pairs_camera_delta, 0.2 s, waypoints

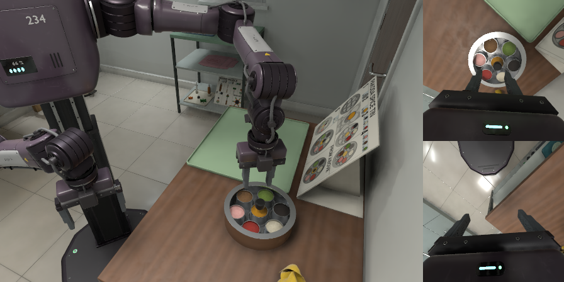R -278 179 683, 1 79 61, 91 -27 33, 110. L 119 106 730, 1 79 61, 99 -9 10, 50. Base. Camera 689, -1 -79 -61

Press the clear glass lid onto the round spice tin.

R: position x=+0 y=+0 z=+0 rotation rx=+0.0 ry=+0.1 rz=-0.1 | L: position x=-21 y=-27 z=-11 rotation rx=+0.2 ry=-0.1 rz=+0.2 grip=+30 | base forward=+0 left=+0 turn_left=+0.0
